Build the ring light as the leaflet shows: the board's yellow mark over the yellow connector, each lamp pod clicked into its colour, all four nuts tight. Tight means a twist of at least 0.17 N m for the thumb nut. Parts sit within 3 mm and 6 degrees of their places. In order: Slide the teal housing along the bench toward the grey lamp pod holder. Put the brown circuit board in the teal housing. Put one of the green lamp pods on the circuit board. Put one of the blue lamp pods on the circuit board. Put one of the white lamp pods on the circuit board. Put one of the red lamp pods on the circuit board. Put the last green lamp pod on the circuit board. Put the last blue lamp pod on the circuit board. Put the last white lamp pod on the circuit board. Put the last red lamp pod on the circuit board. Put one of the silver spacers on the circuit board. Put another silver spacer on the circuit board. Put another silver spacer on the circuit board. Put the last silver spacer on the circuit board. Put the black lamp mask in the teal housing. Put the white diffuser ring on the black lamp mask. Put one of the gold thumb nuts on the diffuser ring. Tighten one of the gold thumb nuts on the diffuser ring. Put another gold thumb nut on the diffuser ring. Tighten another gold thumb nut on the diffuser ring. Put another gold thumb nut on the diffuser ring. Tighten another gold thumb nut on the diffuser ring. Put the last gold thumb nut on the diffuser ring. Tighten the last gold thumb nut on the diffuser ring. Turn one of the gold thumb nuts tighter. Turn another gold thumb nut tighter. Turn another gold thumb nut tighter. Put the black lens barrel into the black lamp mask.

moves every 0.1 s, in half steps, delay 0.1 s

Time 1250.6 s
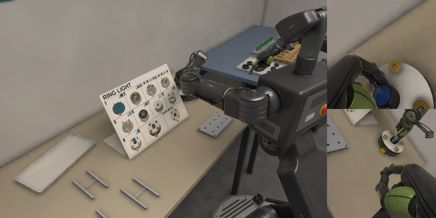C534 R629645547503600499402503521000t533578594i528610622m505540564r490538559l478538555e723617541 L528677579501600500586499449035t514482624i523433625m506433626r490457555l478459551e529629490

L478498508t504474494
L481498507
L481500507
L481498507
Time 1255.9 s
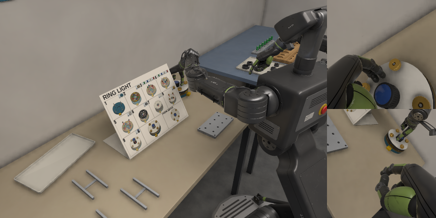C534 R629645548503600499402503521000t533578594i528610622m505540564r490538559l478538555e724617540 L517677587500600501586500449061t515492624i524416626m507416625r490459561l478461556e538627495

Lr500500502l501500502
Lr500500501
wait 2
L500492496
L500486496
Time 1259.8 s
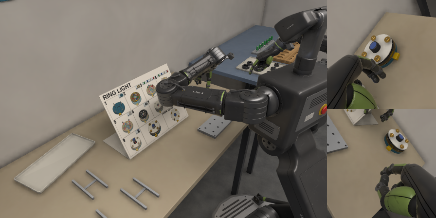C534 R629645548503600499402503521000t533578594i528610622m505540564r490538559l478538555e724617540 L551654535500600501545500411059t515490624i524416626m507417625r490460566l479461560e505624463

hold
hold
hold
hold
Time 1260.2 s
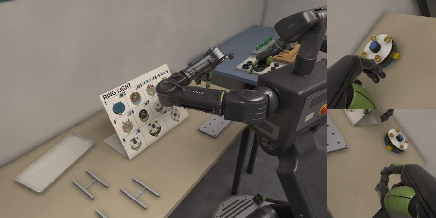C534 R629645548503600499402503521000t533578594i528610622m505540564r490538559l478538555e724617540 L551654535500600501545500411059t515490624i524416626m507417625r490460566l479461560e505624463

done
